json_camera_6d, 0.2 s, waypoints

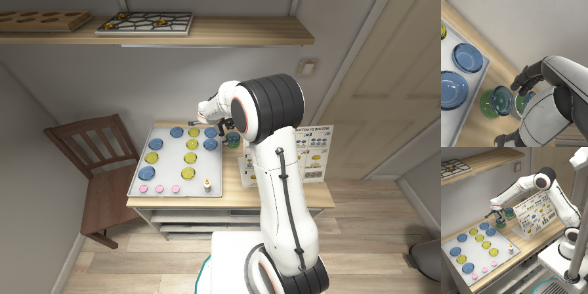R 42 -69 961, 32 64 70, 18 -76 62, 97, tips 22 7 176, 34 126 178, 9 126 178, -14 57 94, -31 56 84. Base. Head 0 50. Camera 828, 0 -64 -77
{"arm": {"position": [0.042, -0.069, 0.961], "rotation": [-0.930, 0.071, 0.360, 0.183, -0.762, 0.621], "gripper": 0.097, "thumb": [0.022, 0.007, 0.176], "index": [0.034, 0.126, 0.178], "middle": [0.009, 0.126, 0.178], "ring": [-0.014, 0.057, 0.094], "little": [-0.031, 0.056, 0.084]}, "base": [0.000, 0.000, 0.000], "head": [-0.001, 0.881]}

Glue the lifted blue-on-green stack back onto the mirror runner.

{"arm": {"position": [0.051, -0.079, 0.967], "rotation": [-0.923, -0.075, 0.377, 0.302, -0.748, 0.591], "gripper": 0.097, "thumb": [0.022, 0.007, 0.176], "index": [0.034, 0.126, 0.178], "middle": [0.009, 0.126, 0.178], "ring": [-0.014, 0.058, 0.093], "little": [-0.031, 0.056, 0.084]}, "base": [0.000, 0.000, 0.000], "head": [-0.002, 0.881]}
